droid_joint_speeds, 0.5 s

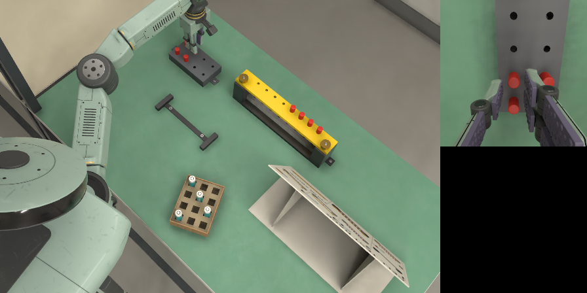R joints -38 102 85 56 82 100 83, 870 102 82, 0 0 -100, -98 22 0, 25. Torso joints 612. Base. Camera 49 -445 1367, 38 20 -90, 52 -85 3

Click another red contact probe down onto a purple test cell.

[-0.03, -0.06, 0.03, 0.07, 0.03, -0.07, -0.03, 0.80, 0.000, 0.000, 0.000, 0.000]
